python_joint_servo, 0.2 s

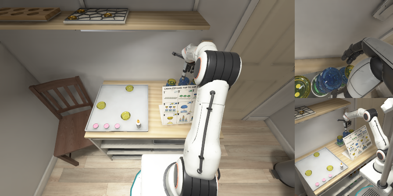R joints 9 36 82 -45 39 46, 790 -172 201, 1 0 -100, 76 -65 1, 96, tips 21 8 177, 34 126 178, 9 125 178, -14 57 93, -31 55 85. Torso joints 586. Base. Head 0 50. Camera 19 156 828, 64 0 -77, 0 -100 0
arm.servo_j([0.163, 0.623, 1.440, -0.779, 0.672, 0.797])
arm.gripper.move(0.096)
arm.move_thumb(0.021, 0.008, 0.177)
arm.move_index(0.034, 0.126, 0.178)
arm.move_middle(0.009, 0.125, 0.178)
arm.move_ring(-0.014, 0.057, 0.093)
arm.move_little(-0.031, 0.055, 0.085)
torso.move(0.586)
base.move(0.000, 0.000, 0.000)
head.move(-0.001, 0.881)

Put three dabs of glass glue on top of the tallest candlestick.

arm.servo_j([0.153, 0.613, 1.448, -0.777, 0.676, 0.783])
arm.gripper.move(0.097)
arm.move_ring(-0.014, 0.058, 0.093)
arm.move_little(-0.030, 0.055, 0.084)
